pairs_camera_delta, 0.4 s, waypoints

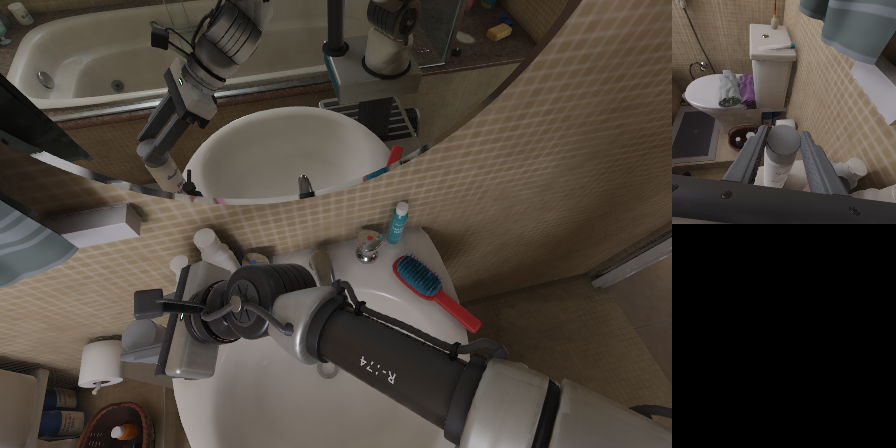R -280 158 487, -79 30 53, 1 -86 51, 47. Camera 722, 1 -51 -86

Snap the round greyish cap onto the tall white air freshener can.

position x=+0 y=-3 z=-5 rotation rx=+0.0 ry=-0.1 rz=+0.1 grip=-10
